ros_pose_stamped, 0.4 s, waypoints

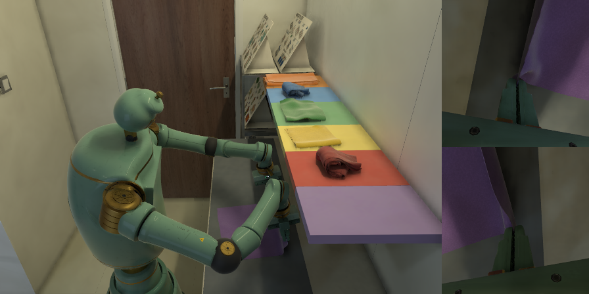R 585 -128 919, 21 0 -98, 98 0 21, 2. L 583 124 920, 20 0 -98, -98 0 -20, 2. Base. Camera 327 -963 1767, 4 87 -49, 100 -7 -3
right_pose: {position: {x: 0.5854, y: -0.1282, z: 0.9186}, orientation: {x: 0.702, y: 0.705, z: 0.073, w: 0.074}}
right_gripper: {position: 0.0018}
left_pose: {position: {x: 0.5826, y: 0.1242, z: 0.9201}, orientation: {x: -0.705, y: 0.702, z: -0.073, w: 0.073}}
left_gripper: {position: 0.0017}
base: {forward: 0.0000, left: 0.0000, turn_left: 0.000}

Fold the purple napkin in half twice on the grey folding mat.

right_pose: {position: {x: 0.5659, y: -0.1292, z: 0.9275}, orientation: {x: 0.699, y: 0.703, z: 0.092, w: 0.097}}
right_gripper: {position: 0.0029}
left_pose: {position: {x: 0.5624, y: 0.1252, z: 0.9299}, orientation: {x: -0.702, y: 0.699, z: -0.097, w: 0.096}}
left_gripper: {position: 0.0029}
base: {forward: 0.0001, left: -0.0001, turn_left: 0.001}
